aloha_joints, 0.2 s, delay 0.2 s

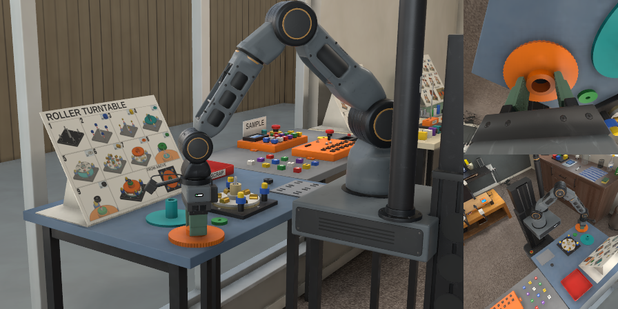R joints -47 38 109 0 33 1, 359 315 28, 0 0 -100, 72 -70 0, 46. Torso joints 490. Base. Camera -470 1409 496, 54 -81 -22, -83 -56 0
[-0.814, 0.663, 1.900, -0.007, 0.581, 0.019, 0.49, 0.490, 0.000, 0.000, 0.000]

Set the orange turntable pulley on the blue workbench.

[-0.812, 0.669, 1.901, -0.007, 0.573, 0.018, 0.66, 0.490, 0.000, 0.000, 0.000]
